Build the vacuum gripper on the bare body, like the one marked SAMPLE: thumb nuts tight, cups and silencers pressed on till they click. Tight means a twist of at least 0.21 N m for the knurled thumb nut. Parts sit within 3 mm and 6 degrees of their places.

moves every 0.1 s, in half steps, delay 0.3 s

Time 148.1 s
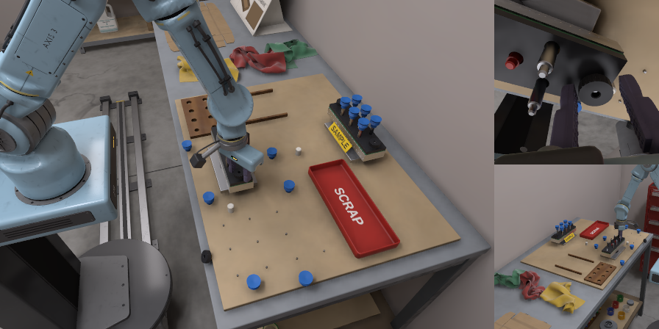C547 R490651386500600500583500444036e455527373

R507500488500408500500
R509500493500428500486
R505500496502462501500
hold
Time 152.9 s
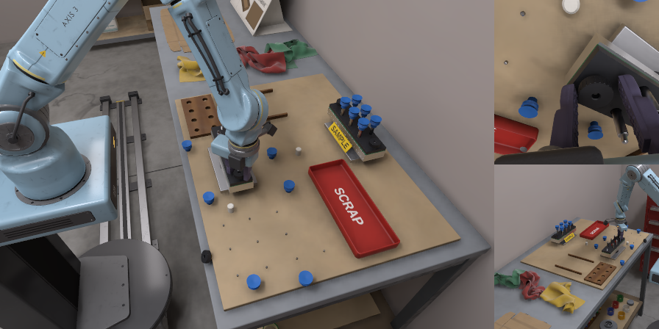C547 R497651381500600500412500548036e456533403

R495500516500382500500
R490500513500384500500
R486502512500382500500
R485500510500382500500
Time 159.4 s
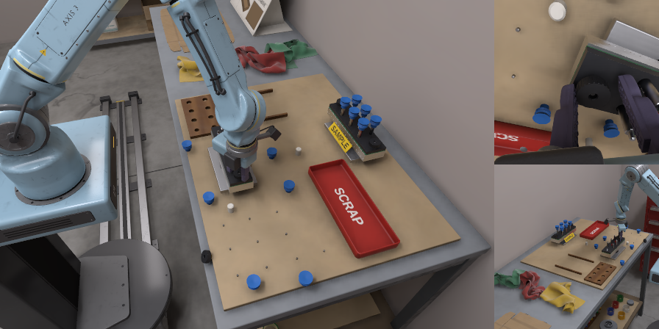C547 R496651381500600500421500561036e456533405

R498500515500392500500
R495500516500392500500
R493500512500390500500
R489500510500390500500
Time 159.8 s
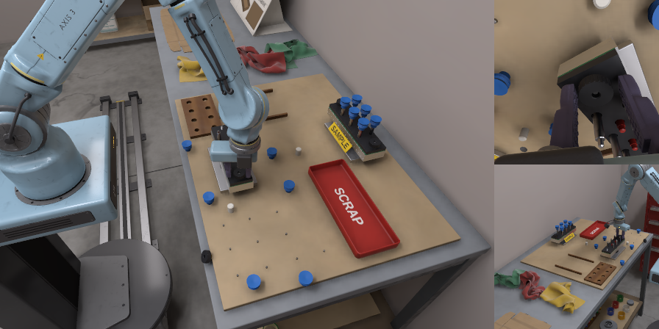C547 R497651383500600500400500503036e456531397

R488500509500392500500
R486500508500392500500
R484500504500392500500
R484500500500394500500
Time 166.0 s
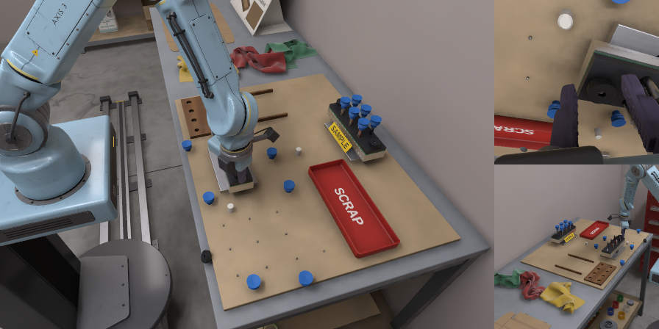C547 R494648376506600506430500571040e453528395

R484506460516512481500
R483506462516512481500
R481508461514514480500
R484508460514514480500
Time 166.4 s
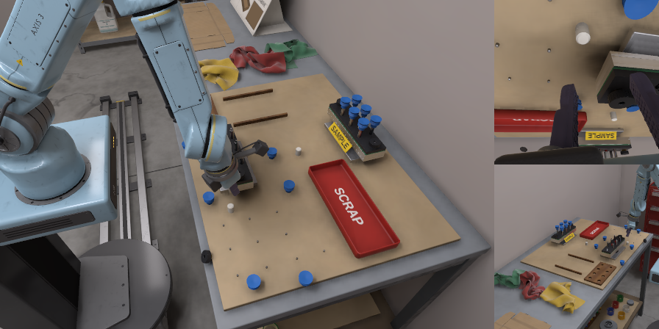C547 R491648367523596517438501579045e452524375

R482514452515516474500
R477520440518520466500
R478524436518522462500
R479528434517524459500
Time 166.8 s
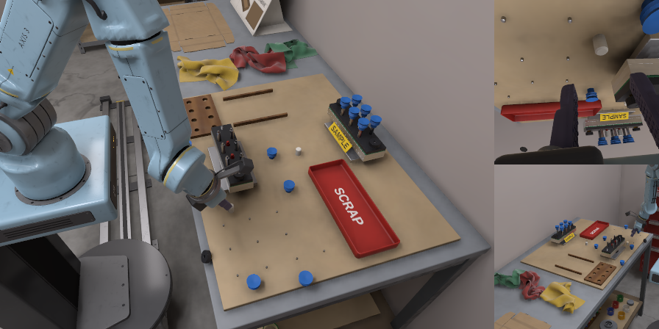C547 R487650359538589524447500585045e452526362

R480530432517524459500
R480522439512518468500
R480516448509512477500
R485512463505508487500
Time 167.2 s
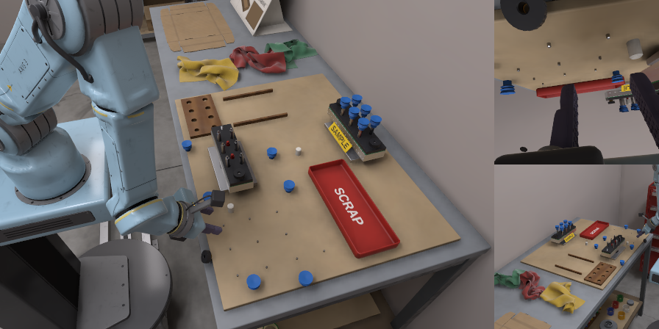C547 R483654347561575527459501591045e456538342

R489510475503506490500
R494506490
hold
hold
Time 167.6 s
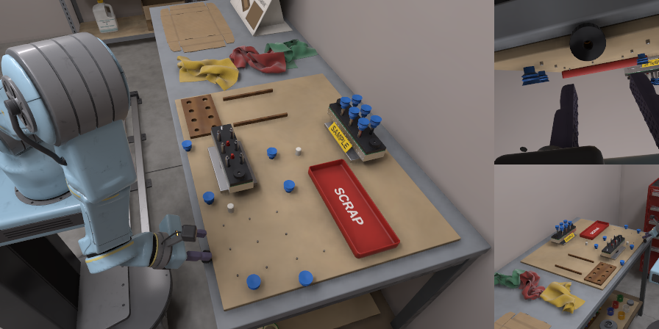C547 R478659334578558523472500596045e454549323

hold
R493510500501500503503
R487522502501498503495
R489534503
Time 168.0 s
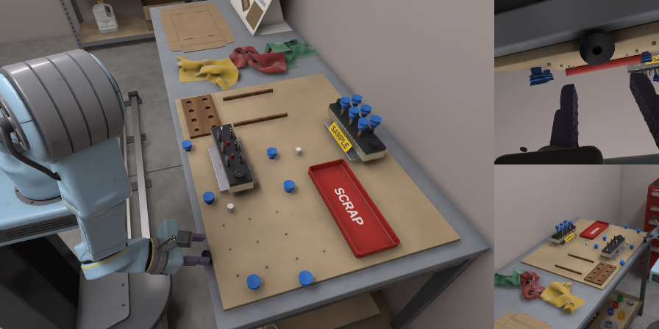C547 R478660333580555523473500596045e453552320

R495538504
R505530508502500501500
R510518511502500501482
hold
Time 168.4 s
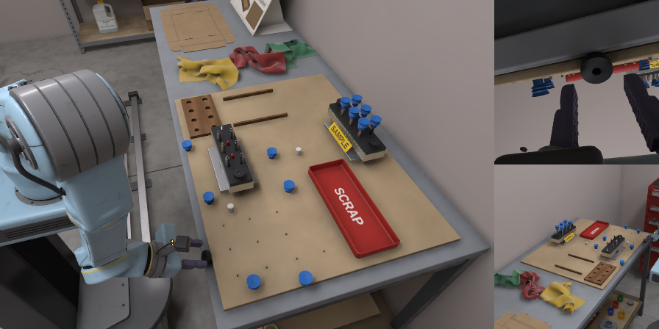C547 R476665333579556523472499596040e454556318

R502502504
hold
hold
hold
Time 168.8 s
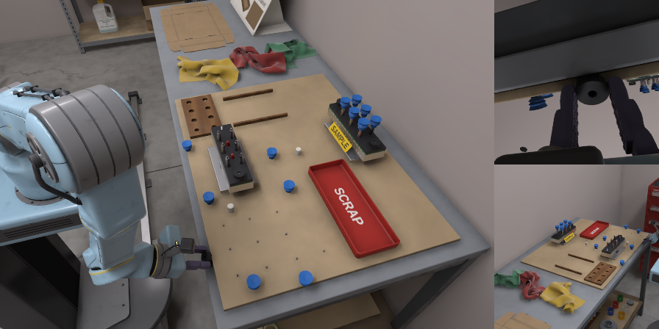C547 R477668335579557524472498596027e457561317

R500500500500500500490
hold
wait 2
R501498498
R500488500
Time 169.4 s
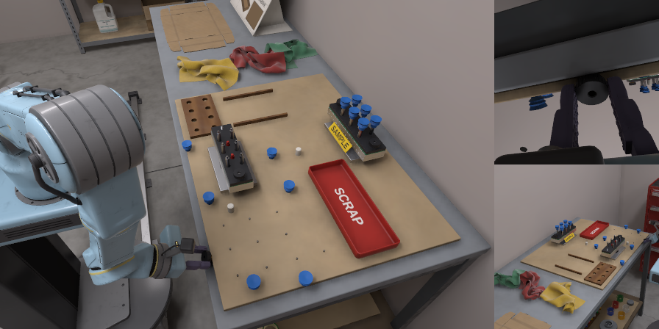C547 R477668335579557524472498596026e457561317

R498478499499500502500
R498482499496500511500
R498494499494500522500
R499500502493500528500
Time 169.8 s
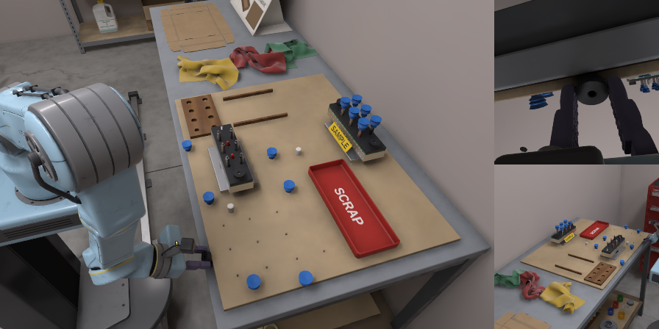C547 R477668334579557524472498596026e456560318

R499502502491500532500
R499500502490500533500
R500498500488500535500e506456571
R498496499488500535500
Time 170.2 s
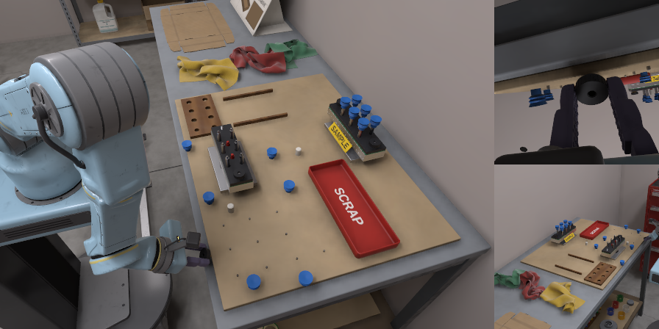C547 R477665334572565522472498596026e459551328

R497496501490500536500
R499494502490500536500
R497494501488500535500
R497494501490500533500
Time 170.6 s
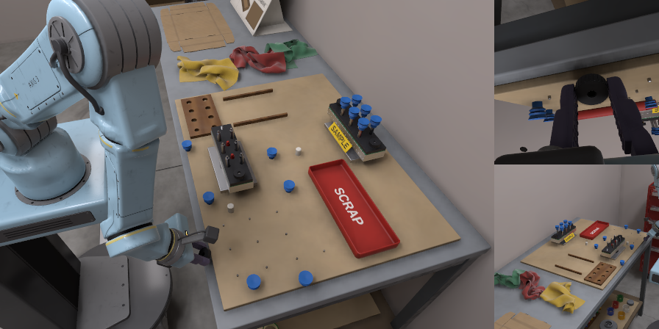C547 R476665334551585516472499596026e460542343

R497494501490500533500e478474501
R498494499493500528500e482482491
R501494498494502522500
R502498501493502519500
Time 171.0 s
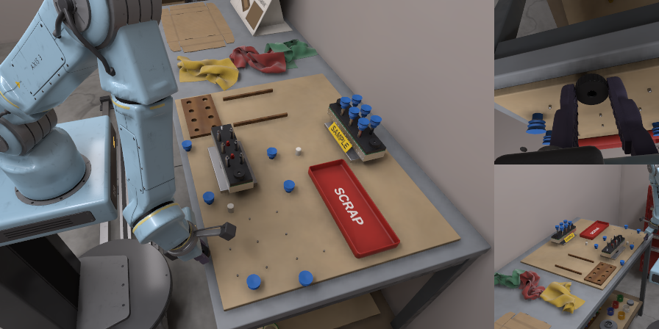C547 R476664335527596509472499596026e459536352

R500496500493502519500
R498496499493500519500
R498494503495496516500
R498492511498488508500
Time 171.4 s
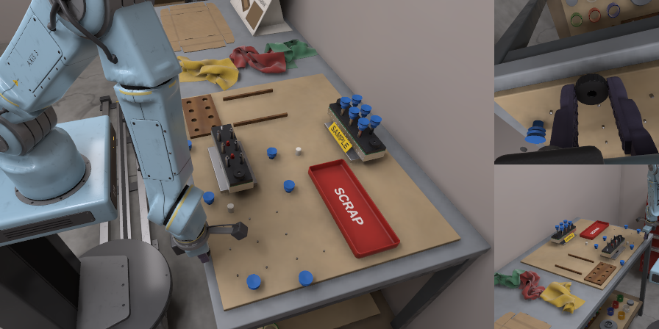C547 R476663335510599503473500596026e458534355

R499490518499474502500
R500490528500462500500
R500490535500452500500
R499488541500442500500
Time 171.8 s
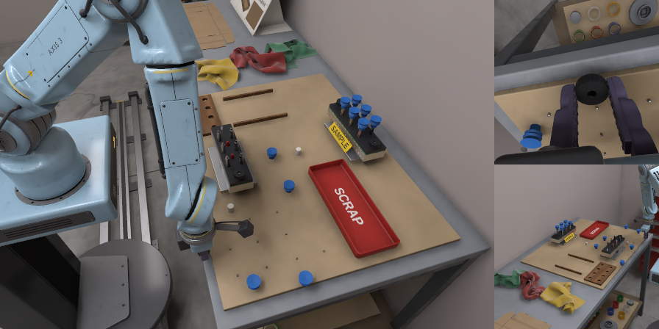C547 R475661335500600500469500595026e463536368

R499486544500436500500
R502484548500434500500
R502486548502436501500
R501486545502436501500
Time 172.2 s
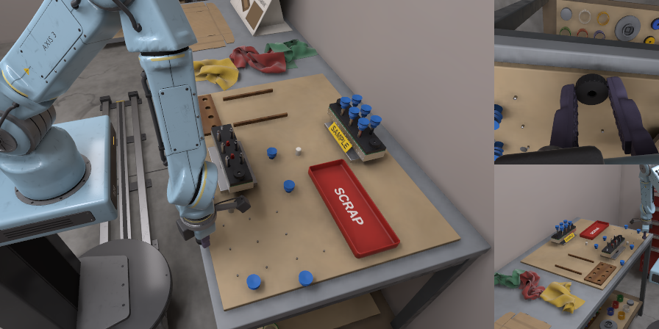C547 R475659343500600500438500578026e460532370

R500490535500450500500
R500494516500478500500
R500498504500494500500
hold
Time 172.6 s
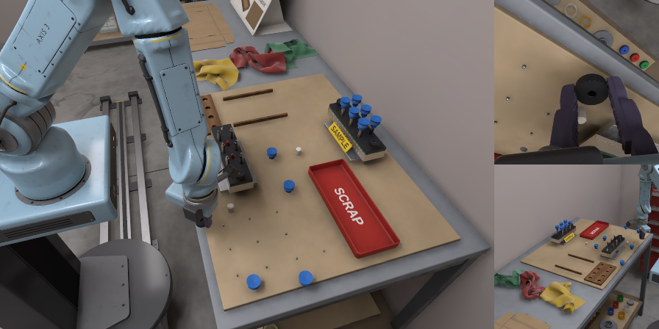C547 R476656353500600500408500539026e456528373

hold
R501496517500474500500
R504490537500446500500
R502484548500434500500
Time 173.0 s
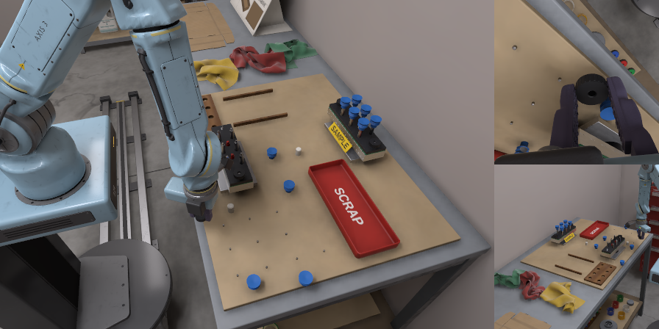C547 R476655355500600500404500529026e455527374

R502482548500434500500
R501484545500434500500
R501486545500434500500
R500486547500434500500
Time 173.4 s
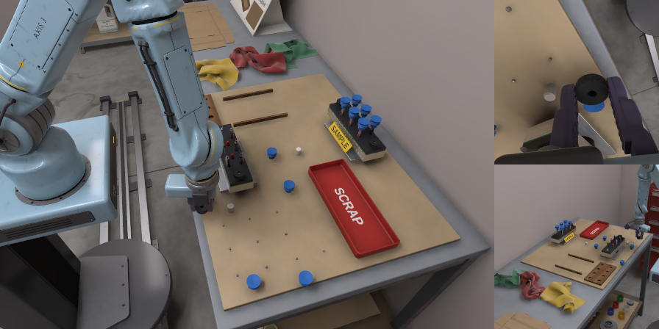C547 R476653361500600500400500497026e453525377

R499484548500434500500
R500484547500436500500
R502486548500436500500
R504486549500434500500
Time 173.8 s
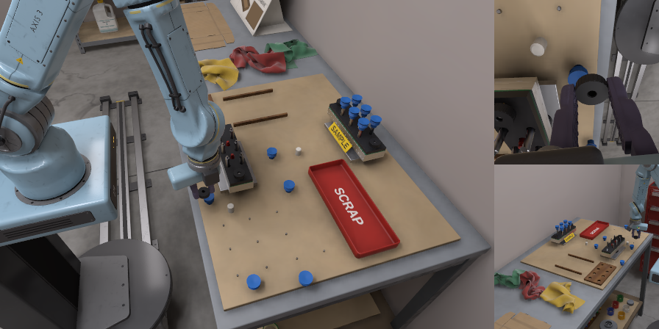C547 R476650371500600500414500449026e449522381

R503484546500436500500
R501484542500436500500
R499486544500436500500
R501486545500436500500
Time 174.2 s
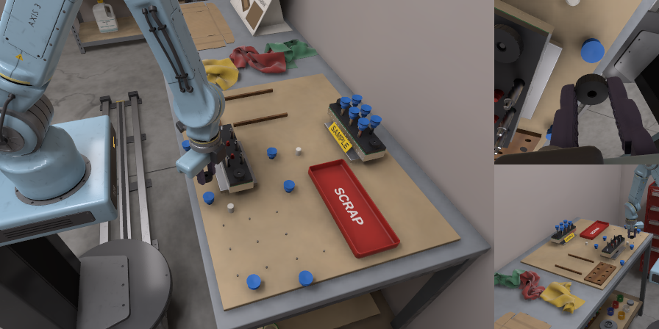C547 R476646382500600500448500414026e445520385

R503486546500434500500
R503486546500434500500
R500486547500436500500
R500484547502436501500
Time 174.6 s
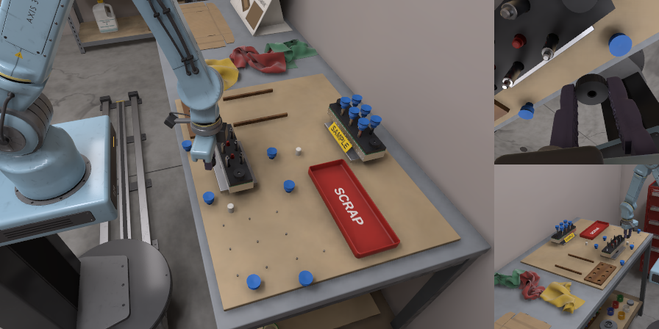C547 R477643391500600500495500400026e443518388

R501484549502436501500
R500486547500436500500
R500486547500436500500
R501486545500436500500
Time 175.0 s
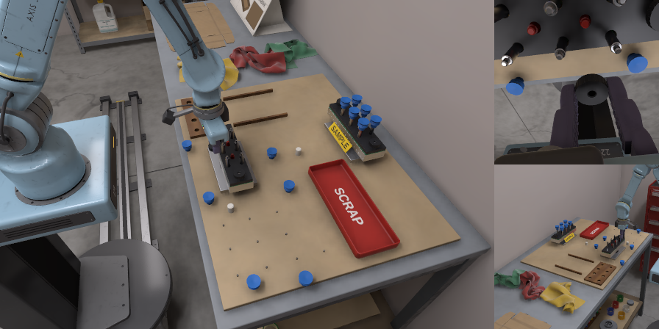C547 R477640400500600500537500407026e441517389

R501486542500436500500
R499490532500436500500
R497494524500434500500
R498504538502438501500
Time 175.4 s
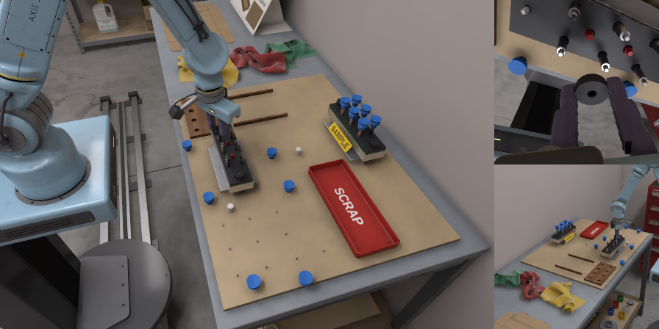C547 R477637412500600500581500441026e440516390

R499510557502440501500
R501514549500448500500
R500512528501458498500
R500518516501470498500
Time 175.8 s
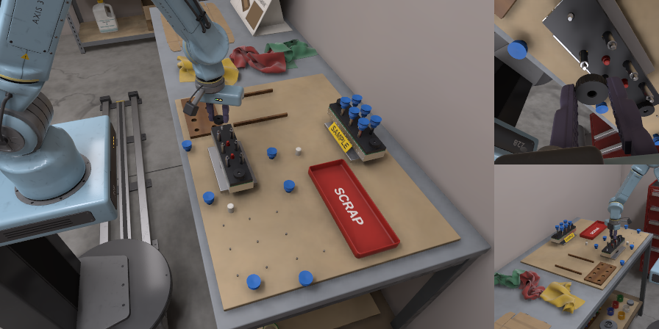C547 R477636419500600500599500486026e441517389

R499522513500484500500
R499524509
R499522502
R501514498
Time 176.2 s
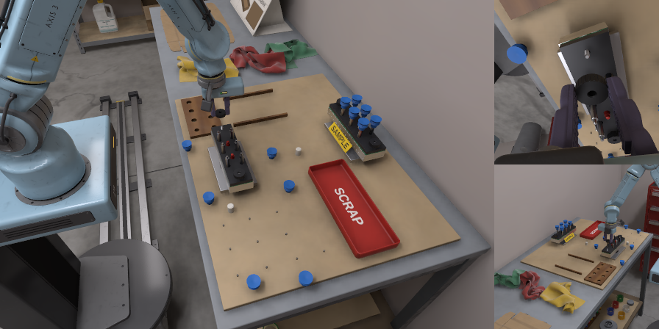C547 R477639427500600500598500519026e445521392

hold
R500500500
hold
hold
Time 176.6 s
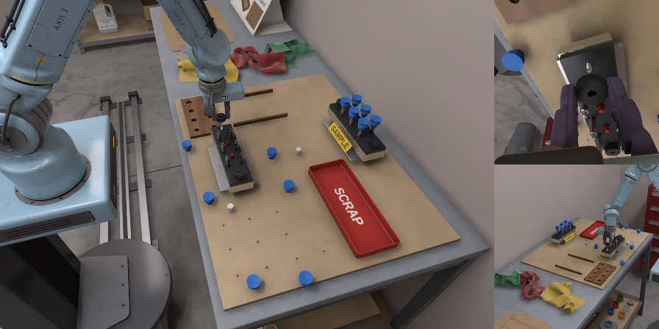C547 R476643428500600500598500521026e448523394

R500506500
R499510502
R499512502
R499510502500498500500
R499510502
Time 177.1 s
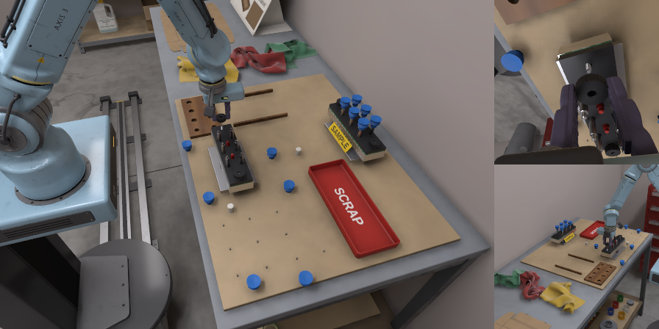C547 R477643428500600500598500521026e448523395

R500510500
R501510498
R501512498
R502512501
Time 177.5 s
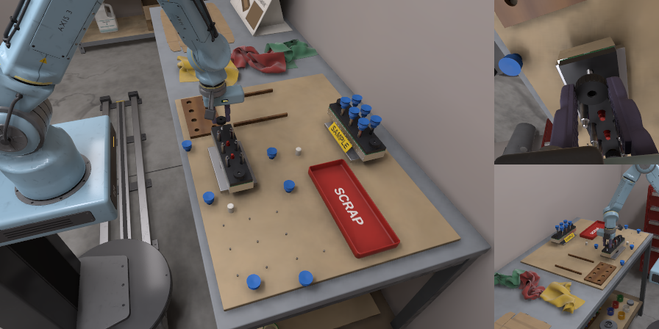C547 R476646428500600500598500522026e450525396

R502510501
R500510500
R500508500
hold
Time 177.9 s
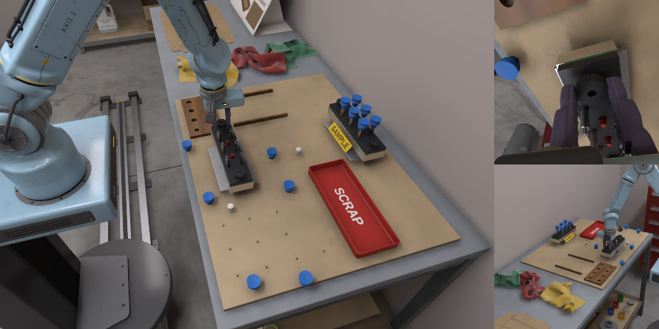C547 R476648428500600500598500522026e451526397

hold
R500502504500530500500
R499502509500562500500
R503504511501590498500
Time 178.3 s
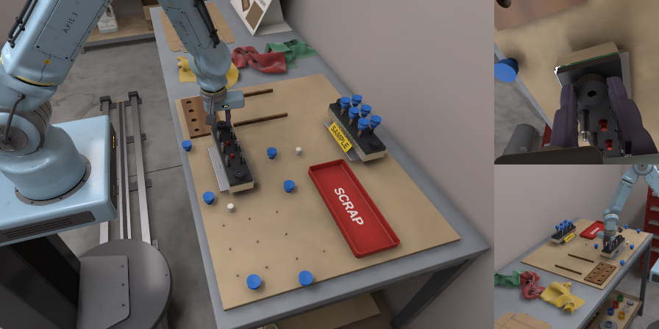C547 R476650428500600500598500522026e452527397

R505504512500610500500
R506504513500618500500
R509504512500622500500
R511504509500622500500
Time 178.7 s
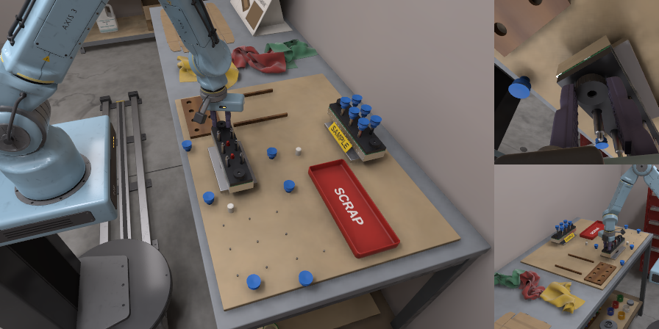C547 R477650429500600500598500481026e450527402

R513502505500618500500
R512502503500620500500
R513502498500620500500
R512502495500620500500
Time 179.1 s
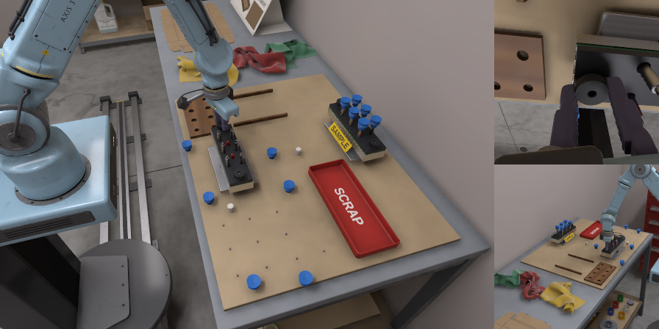C547 R478650431500600500557500418026e446527410

R511502493500618500500
R510504492500620500500
R509504489500618500500e488510532
R505504487500618500500e489512531
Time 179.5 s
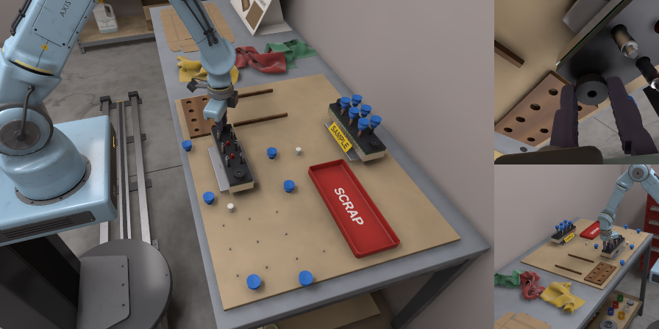C547 R481650431500600500462500408026e442528418

R502504485500622500500
R499504486500622500500
R497504486500618500500
R494504490500600500500
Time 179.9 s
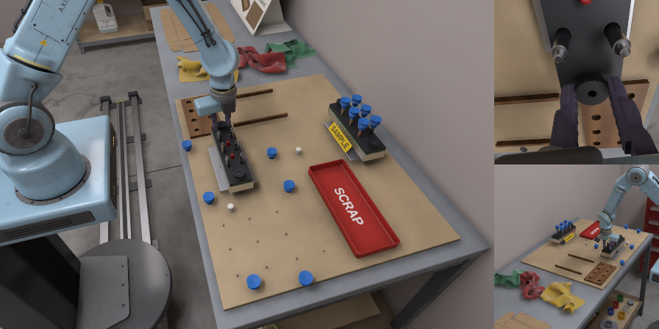C547 R483650429500600500404500471026e439530425

R493504491500578500500
R496504495500542500500
R498504499500514500500
hold
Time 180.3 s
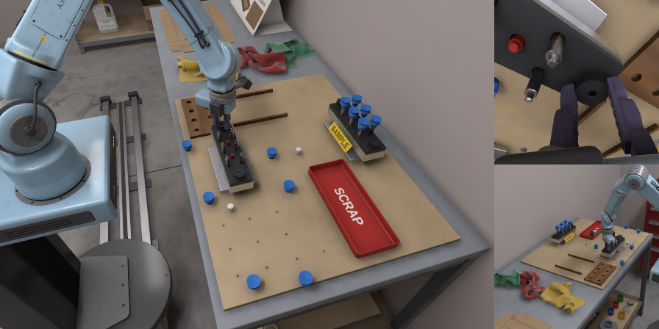C547 R482650427500600500415500552026e435533434

hold
R500500500
hold
hold
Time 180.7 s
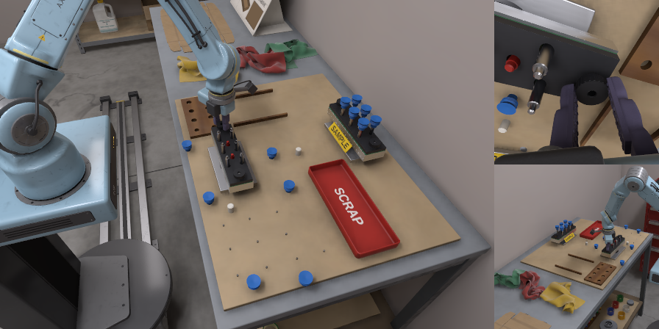C547 R482650426500600500426500568026e434534436

hold
R500500500500500500514
R500500500500500500510
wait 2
R502500501500488500500
R507502504500462500500
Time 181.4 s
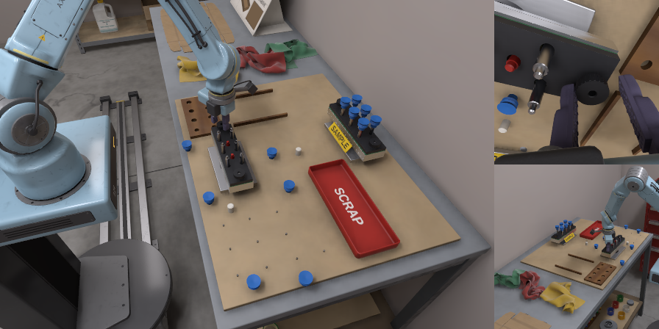C547 R482650426500600500426500568036e433534436

R510504506500432500500
R510504511500406500500
R505500515500388500500
R500500516500384500500
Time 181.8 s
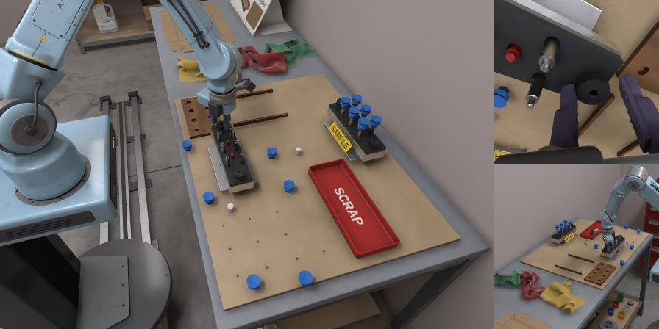C547 R483650427500600500415500552036e434533435

R495500516500384500500
R494500515500384500500
R492498514500384500500
R487500511500384500500
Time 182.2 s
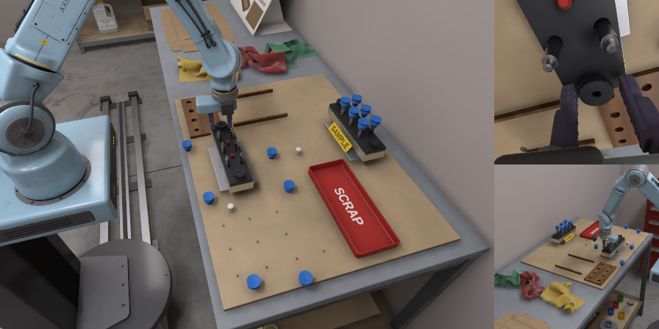C547 R484650429500600500401500483036e439531427

R483500509500382500500
R484500504500386500500
R483500501500384500500
R483500497500384500500
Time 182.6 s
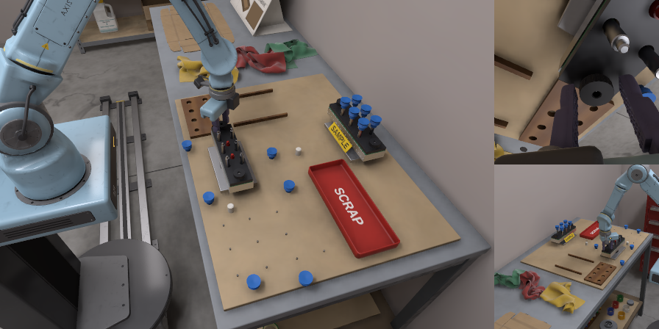C547 R481650432500600500460500408036e443529420

R484498495500382500500
R487498490500386500500
R489500487500386500500
R490500485500384500500
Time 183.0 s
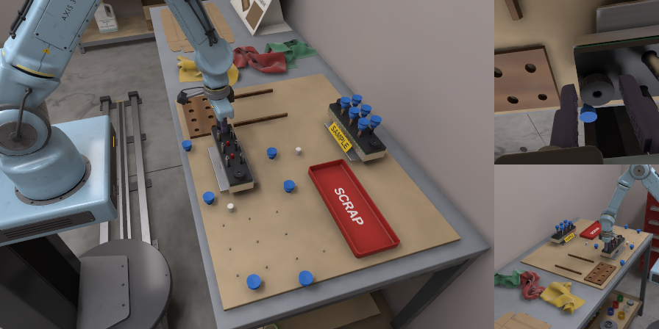C547 R478650433500600500537500407036e446527412

R494500483500384500500
R499500483500382500500
R503500483500390500500
R506500490500408500500
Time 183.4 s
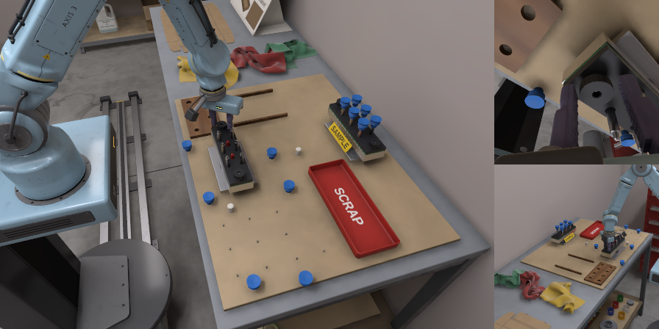C547 R476650430500600500595500468036e449527404

R506500494500434500486
R505500499500468500500
hold
R500500500500500500500
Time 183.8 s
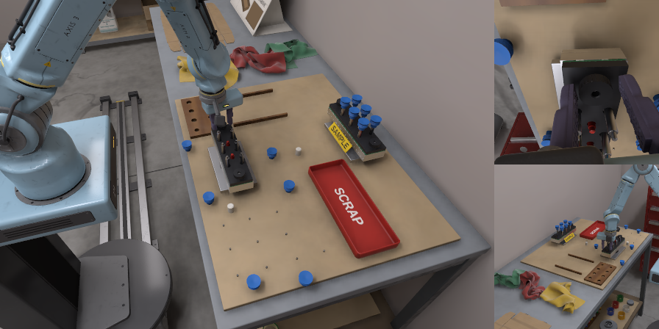C547 R476650427500600500586500551036e453528395

hold
hold
R498500499500500500490
hold
hold
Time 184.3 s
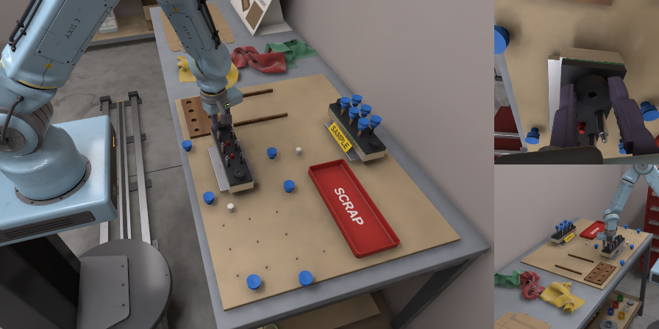C547 R477650427500600500581500558027e454528393

hold
R498500499500512500500
R498500503500538500500
R496500507500570500500
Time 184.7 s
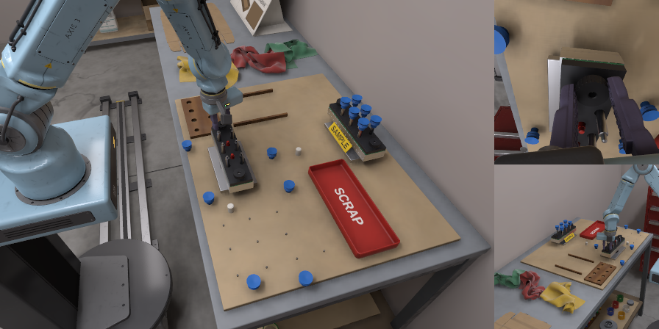C547 R477650427500600500581500558027e454528393

R497500510500596500500
R498500511500612500500
R500500512500616500500
R503500511500620500500
